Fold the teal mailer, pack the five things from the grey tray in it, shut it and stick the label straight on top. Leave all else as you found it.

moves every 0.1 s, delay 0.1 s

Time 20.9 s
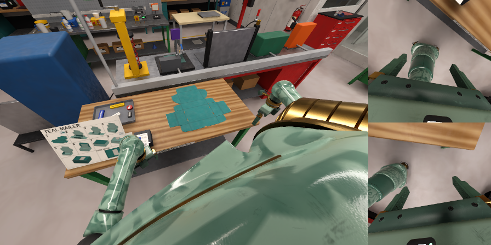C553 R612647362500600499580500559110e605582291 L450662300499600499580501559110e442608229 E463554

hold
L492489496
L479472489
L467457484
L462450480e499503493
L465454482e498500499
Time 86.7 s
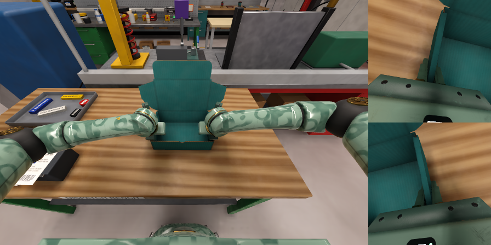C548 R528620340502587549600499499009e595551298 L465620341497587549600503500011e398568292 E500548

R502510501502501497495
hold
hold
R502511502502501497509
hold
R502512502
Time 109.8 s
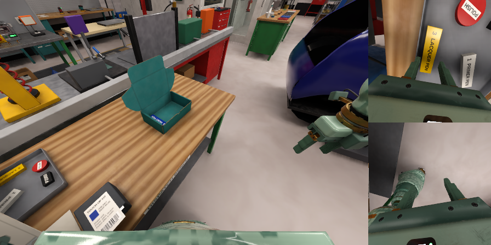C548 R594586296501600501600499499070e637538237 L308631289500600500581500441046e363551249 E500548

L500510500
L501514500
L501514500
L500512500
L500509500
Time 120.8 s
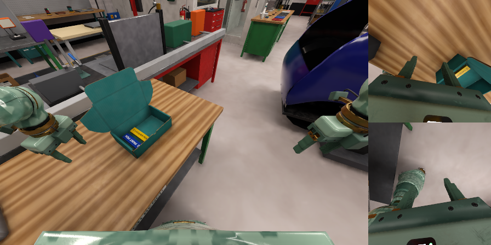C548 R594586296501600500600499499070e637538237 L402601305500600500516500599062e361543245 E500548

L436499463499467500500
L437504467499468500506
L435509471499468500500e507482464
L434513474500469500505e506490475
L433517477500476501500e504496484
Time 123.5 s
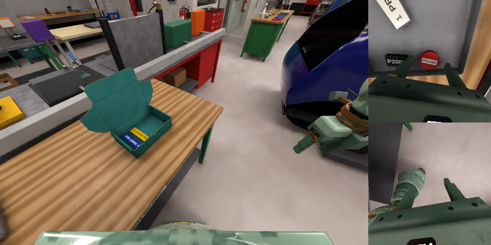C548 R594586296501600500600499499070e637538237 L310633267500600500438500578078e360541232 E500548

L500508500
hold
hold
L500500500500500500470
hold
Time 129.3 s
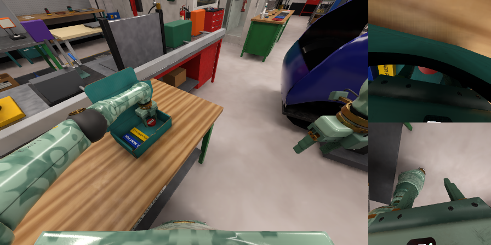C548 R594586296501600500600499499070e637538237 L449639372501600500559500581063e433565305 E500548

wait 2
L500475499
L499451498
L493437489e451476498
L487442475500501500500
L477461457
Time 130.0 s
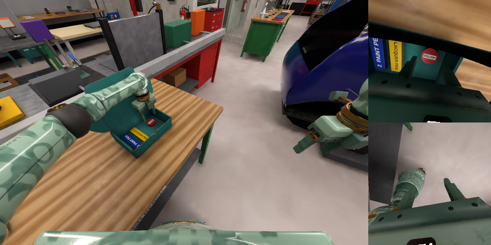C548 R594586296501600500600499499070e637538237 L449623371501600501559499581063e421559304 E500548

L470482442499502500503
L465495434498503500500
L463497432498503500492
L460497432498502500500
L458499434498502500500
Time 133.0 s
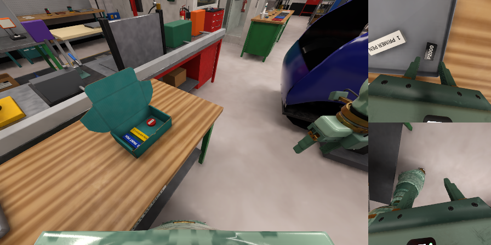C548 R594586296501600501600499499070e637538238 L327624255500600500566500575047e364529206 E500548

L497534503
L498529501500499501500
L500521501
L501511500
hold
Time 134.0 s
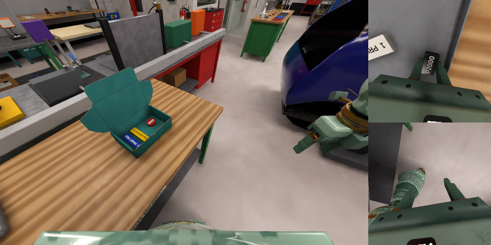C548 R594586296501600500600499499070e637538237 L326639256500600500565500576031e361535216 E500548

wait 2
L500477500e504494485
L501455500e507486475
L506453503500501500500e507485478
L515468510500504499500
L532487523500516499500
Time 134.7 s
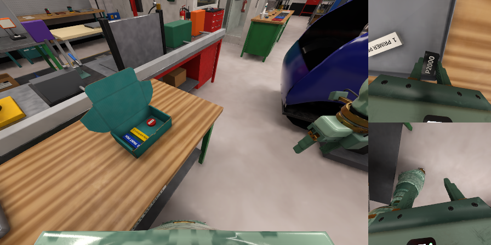C548 R594586296501600501600499499070e637538238 L328624257499600500566500575031e363531209 E500548

L550499533500529500500
L560500538500536500500
L563494539500537500500e495507515
L563490538500537500500e494510519
L561489538500537499500e493511525
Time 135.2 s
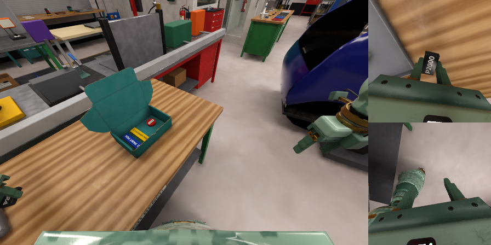C548 R594586296501600501600499499070e637538237 L355621275499600500595501530031e362530212 E500548

L561489538500537499500e493511531
L561489538500537500500e494517538
L561489537500536500500
L561488538500535500500
L561489538500530499500
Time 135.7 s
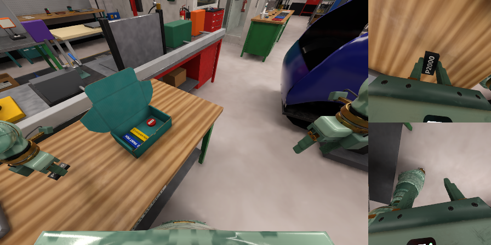C548 R594586296501600500600499499070e637538237 L384616292499600500596501471031e360538229 E500548

L561489538500523499500
L560489537500512500500
L561489538
L561490541
L559492543
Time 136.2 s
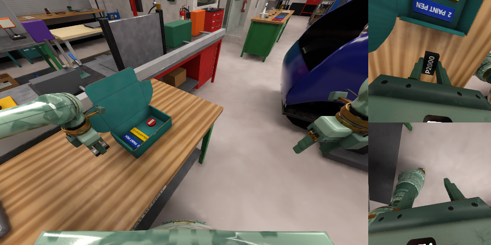C548 R594586296501600500600499499070e637538237 L419611314500600499581500441031e366547261 E500548

L556496546
L552499549
L548503553
L544507557
L540511560
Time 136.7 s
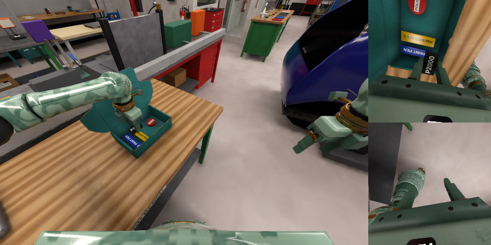C548 R594586296501600500600499499070e637538237 L444610337499600499581500441031e390551291 E500548

L537513560
L530511550
L521508538
L511505522
hold
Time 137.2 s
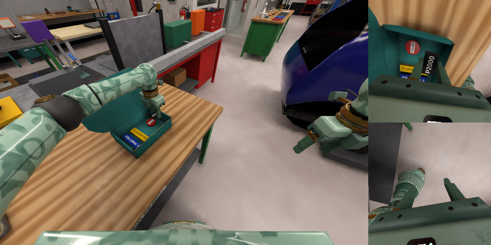C548 R594586296501600500600499499070e637538237 L463615365500600498581499441031e421554306 E500548

hold
L497500500
hold
hold
hold
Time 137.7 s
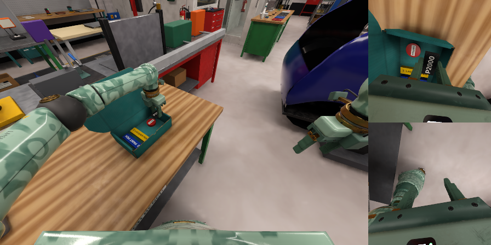C548 R594586296501600500600499499070e637538237 L463616366500600500581500441031e423555306 E500548

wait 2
L500510498
L501522498501501500500
L501530498
L501532499
L500533499
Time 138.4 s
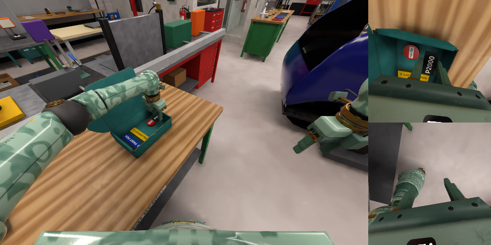C548 R594586296501600500600499499070e637538237 L463623365500600500580500440031e424559305 E500548

L500533499
L500527500
L500520500500500499514
L500510500500500499508
L500503500
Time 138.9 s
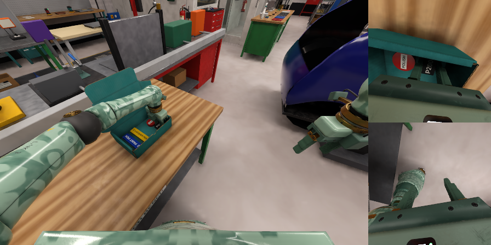C548 R594586296501600500600499499070e637538237 L463639365500600500580500440036e429566304 E500548

hold
hold
hold
L499499500500500500504
hold
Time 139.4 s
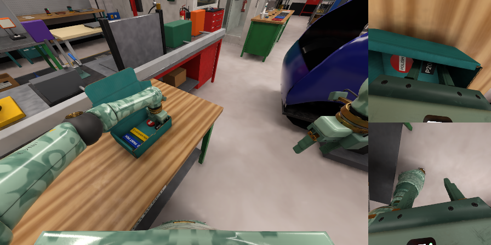C548 R594586296501600500600499499070e637538237 L463640365500600500580500440039e430567304 E500548

hold
hold
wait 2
L500476499
L499452498e478477505
L493438491e466469503
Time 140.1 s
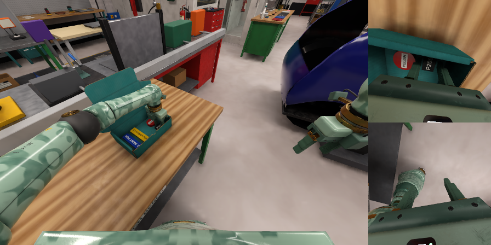C548 R594586296501600500600499499070e637538237 L463633365501600500580500440039e428565304 E500548

L485443481
L471461465
L459482450
L453495442
L452496441498499500505
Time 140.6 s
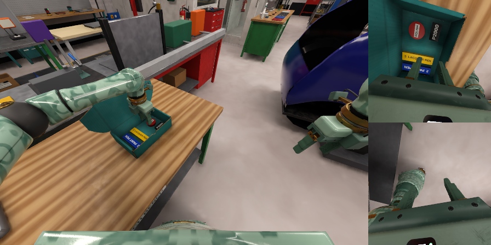C548 R594586296501600500600499499070e637538237 L450613349501600502580501440039e403554299 E500548

L452497441498497501500
L453497442498494500500
L451498443499492500500
L448499444499491500500
L446500446498490500500
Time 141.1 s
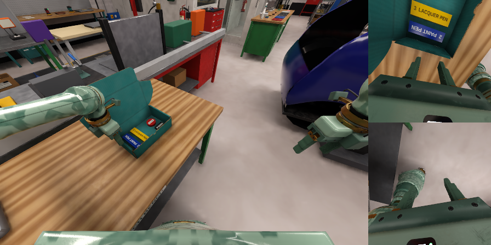C548 R594586296501600500600499499070e637538237 L425612320500600502585501448044e374550274 E500548

L445502449498490500504
L443503452499489500500
L441505455499490500500
L440506458499490500500
L438507460499490500504
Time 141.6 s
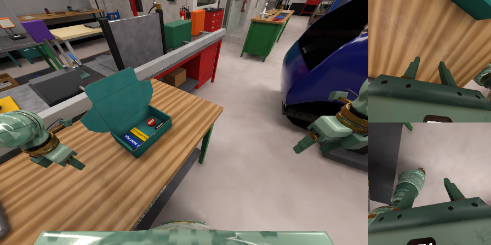C548 R594586296501600501600499499070e637538237 L395613295500600501593500464048e360541238 E500548

L438508462499490500500e505482448
L438508462500490500503e508486454
L438507461500491500500e509488460
L438506459500493500500e510489466
L439507457500496501500e510493471
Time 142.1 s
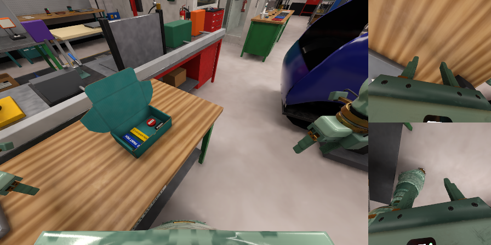C548 R594586296501600501600499499070e637538237 L366617277501600500598499479055e362531212 E500548

L441506457500499501503e510499473
L443504456
L444504453
L444503452500500501500
L445502452e503511491
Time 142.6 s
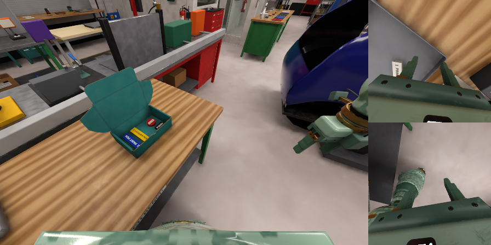C548 R594586296501600501600499499070e637538237 L332620251501600500598499482058e367530199 E500548

L446502452e500517496
L447503453
L454502460
L465501471
L481500484
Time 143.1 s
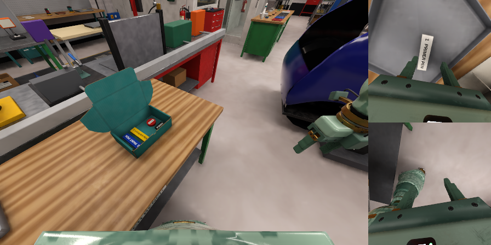C548 R594586296501600501600499499070e637538237 L308621230501600501598499482058e367537199 E500548

hold
L500500501500500501500
L500500501
hold
hold
L500511501
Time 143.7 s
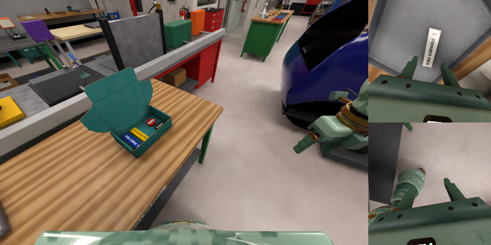C548 R594586296501600500600499499070e637538237 L303621226500600501598500482058e366539201 E500548

L501523500499499500500
L500532500499498500500
L500534500
L500529501500499501500
L500521500
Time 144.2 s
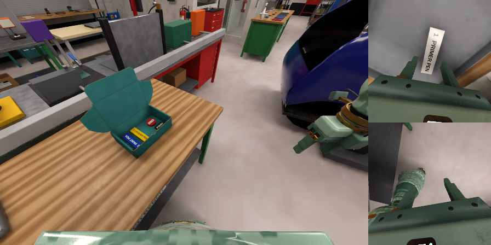C548 R594586296501600500600499499070e637538237 L304633225501600499599499484058e364545205 E500548

L500511500
hold
hold
L500499500500500500469
hold
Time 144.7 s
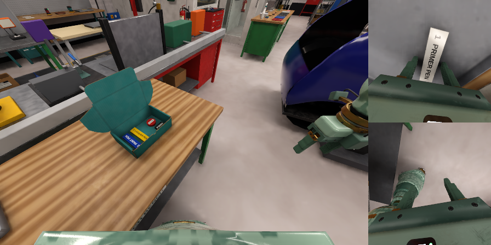C548 R594586296501600501600499499070e637538237 L304639226500600499599500484058e364549207 E500548

hold
hold
hold
hold
L501476499
L503453500
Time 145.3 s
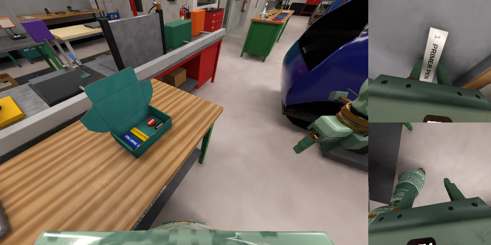C548 R594586296501600500600499499070e637538237 L304639226500600499599500484033e364549207 E500548

L511441506
L522446516
L538469531e510474481
L551494542
L557508546
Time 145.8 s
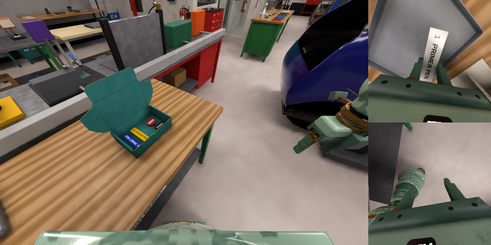C548 R594586296501600501600499499070e637538238 L312616232499600499599501485033e368532196 E500548

L559510546
L561510547500500498500e495495512
L561510547e492500518
L560508546e490502523
L561507547e488505529
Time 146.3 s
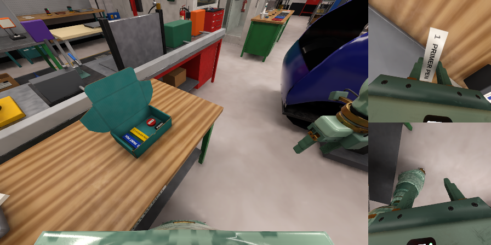C548 R594586296501600500600499499070e637538237 L345621259499600499599500485033e367528200 E500548

L561504545e488509533
L560501544500499499500e489512537
L560496543500494500500e490515540
L562493542500489500500
L561490541500483500500
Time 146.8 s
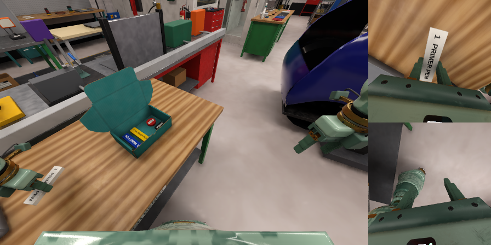C548 R594585296501600501600499499070e637538237 L377622282499600499599501490033e361533218 E500548

L561488539500479499500
L561485540500477499500
L562484540500476500500
L562484540500476500500e517518568
L561485541500476500500
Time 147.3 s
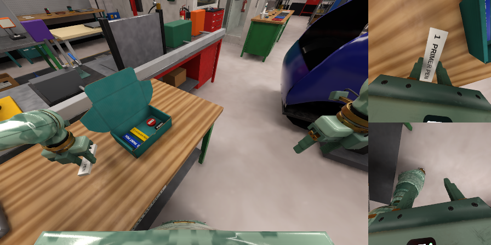C548 R594586296501600500600499499070e637538237 L409615303500600499596501528033e362545247 E500548

L558487545500476500500
L555492549500476500500
L549496556501476500500
L542501560501477500500
L535507565501478499500
